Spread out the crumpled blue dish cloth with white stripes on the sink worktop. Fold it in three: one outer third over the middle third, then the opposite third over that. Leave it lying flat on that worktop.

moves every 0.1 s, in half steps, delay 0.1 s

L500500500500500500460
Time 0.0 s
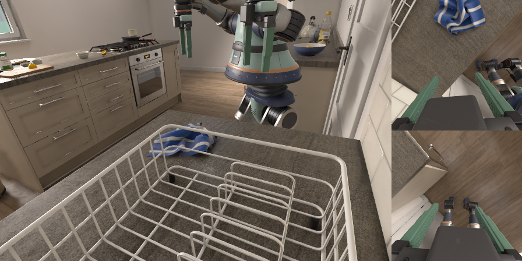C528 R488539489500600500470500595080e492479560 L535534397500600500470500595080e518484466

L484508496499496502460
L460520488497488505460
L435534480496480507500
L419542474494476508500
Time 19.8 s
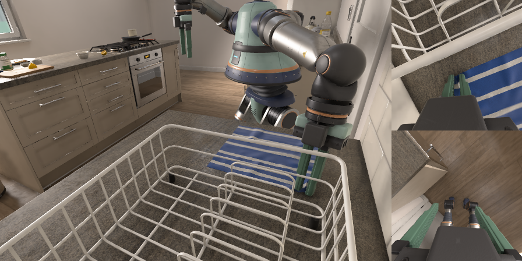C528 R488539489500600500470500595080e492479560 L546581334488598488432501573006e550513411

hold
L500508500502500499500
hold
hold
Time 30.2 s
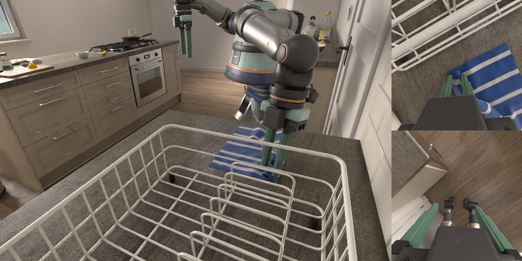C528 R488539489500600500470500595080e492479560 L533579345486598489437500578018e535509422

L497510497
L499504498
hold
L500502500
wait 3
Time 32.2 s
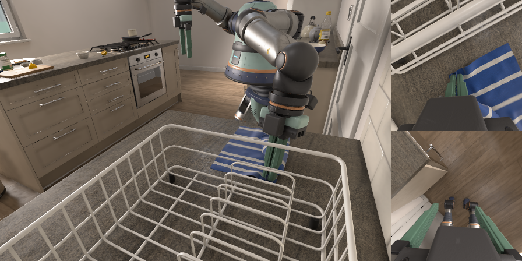C528 R488539489500600500470500595080e492479560 L533581344486598489436500577002e536511421

L487478499500492500500
L475470500500486500500
L465472501500480500500
L459482500500476500500
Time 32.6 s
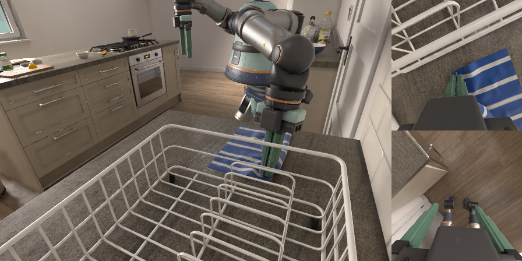C528 R488539489500600500470500595080e492479560 L530577344487598488432500573002e535509422

L457494501500474500500
L465510501500478500500
L475520500500486500500
L488516501501492502500
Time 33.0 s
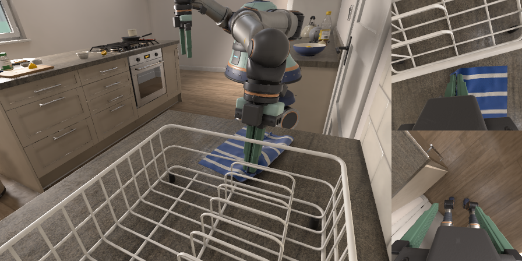C528 R488539489500600500470500595080e492479560 L521576344490598486420500560002e533510424

hold
hold
hold
hold
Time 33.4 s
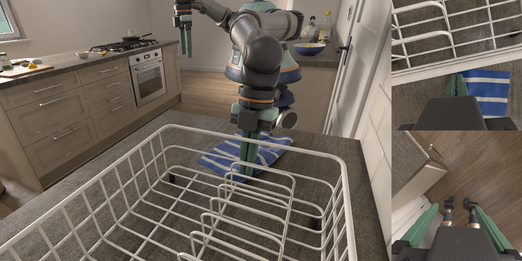C528 R488539489500600500470500595080e492479560 L520578345490598486418500557002e533512424

L494484502496506507500
L487470505493514514500
L481464513495516522500
L475470517496516526500
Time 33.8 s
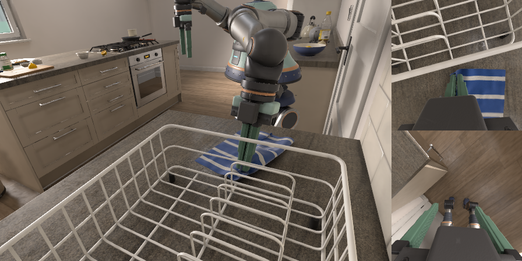C528 R488539489500600500470500595080e492479560 L518574345481597484422495563002e532508425

L472484520499516529500
L474498519499516529500
L483514515501514527500
L494528508502512522500
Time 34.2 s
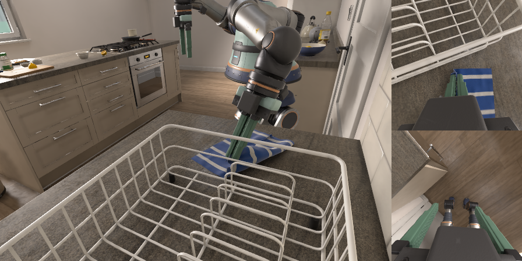C528 R488539489500600500470500595080e492479560 L512571349459590486433481571002e531502427

L505532497
L512526489502502506500
L508514492
L503506497
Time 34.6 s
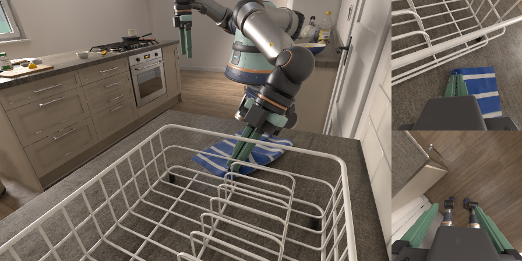C528 R488539489500600500470500595080e492479560 L514577348451587489437474574002e535504423

hold
hold
L515500494496498491500
L530502488492496484500
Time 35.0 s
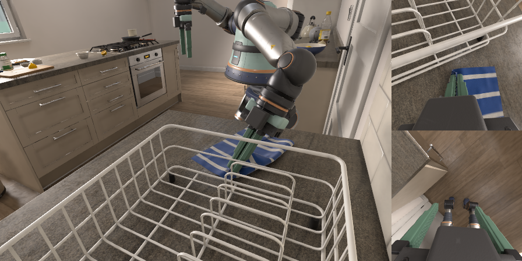C528 R488539489500600500470500595080e492479560 L513577348451587489438474574002e535504423

L538502486491494480500
L543502483492492477500
L545504482493490479500
L545504482493490481500
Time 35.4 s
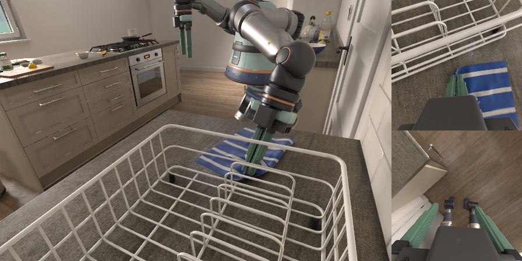C528 R488539489500600500470500595080e492479560 L522578345466592481431490572002e533505425

L539504484494490483500
L530502488496492485500
L517502494
L505502497499498498500
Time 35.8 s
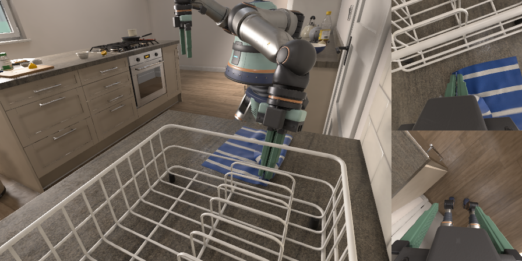C528 R488539489500600500470500595080e492479560 L530578342479595475426501567002e532507426

hold
hold
L499500502500500500518
L497498503
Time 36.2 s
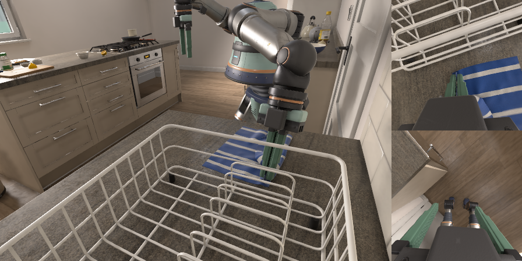C528 R488539489500600500470500595080e492479560 L530579341479595475426501567002e532508425

L491494506
L489492507
hold
L501498502
